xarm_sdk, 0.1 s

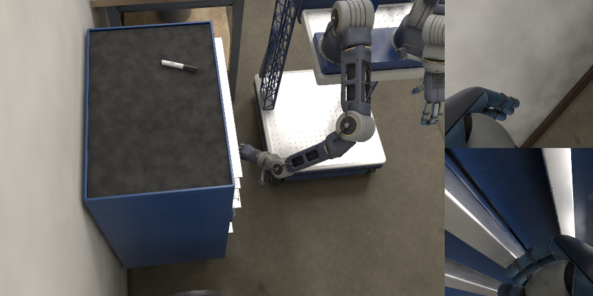R 419 -505 63, -42 -27 -87, -50 -72 47, 9, tips 13 29 104, 17 50 106, 3 50 105, -11 50 102. L 617 -73 663, 0 0 -100, -100 0 0, 81, tips 13 10 103, 18 -89 104, 3 -89 105, -11 -90 102. Camera 1254 -731 1745, -46 8 -88, 12 99 3
right.set_servo_cartesian([419.4, -505.1, 63.1, 151.4, 9.6, -39.9])
right.set_gripper_position(94)
right.move_thumb(12.8, 28.6, 104.5)
right.move_index(17.5, 50.1, 105.5)
right.move_middle(3.4, 50.2, 105.3)
right.move_ring(-10.6, 50.4, 102.3)
left.set_servo_cartesian([616.7, -73.1, 663.4, 179.9, 0.0, -90.0])
left.set_gripper_position(850)
left.move_thumb(12.6, 10.3, 103.3)
left.move_index(17.8, -89.0, 104.3)
left.move_middle(3.4, -89.5, 105.3)
left.move_ring(-10.6, -90.1, 102.1)

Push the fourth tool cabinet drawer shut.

right.set_servo_cartesian([419.2, -505.6, 63.3, 151.4, 9.6, -39.9])
right.set_gripper_position(96)
right.move_thumb(12.1, 28.4, 104.8)
right.move_index(17.5, 50.8, 105.6)
right.move_middle(2.9, 50.1, 105.4)
right.move_ring(-10.6, 50.1, 102.2)
left.set_servo_cartesian([616.7, -73.0, 663.4, 179.9, 0.0, -90.0])
